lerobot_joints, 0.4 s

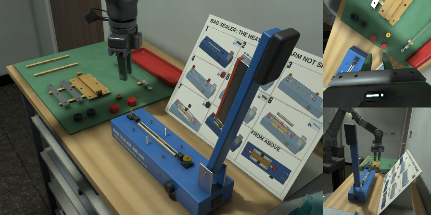R joints -96 43 74 0 63 51, 63 561 133, 0 0 -100, -71 70 0, 29. Torso joints 472. Base. Camera 816 198 571, -70 45 -55, 53 85 1
{"j1.pos": -96.3, "j2.pos": 42.6, "j3.pos": 73.9, "j4.pos": 0.0, "j5.pos": 63.3, "j6.pos": 51.1, "grip.pos": 27, "t1.pos": 472.1, "forward.pos": 0.0, "left.pos": 0.0, "turn_left.pos": 0.0}

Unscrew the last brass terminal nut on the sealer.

{"j1.pos": -92.1, "j2.pos": 42.5, "j3.pos": 74.2, "j4.pos": 0.0, "j5.pos": 63.1, "j6.pos": 63.8, "grip.pos": 27, "t1.pos": 472.1, "forward.pos": 0.0, "left.pos": 0.0, "turn_left.pos": 0.0}
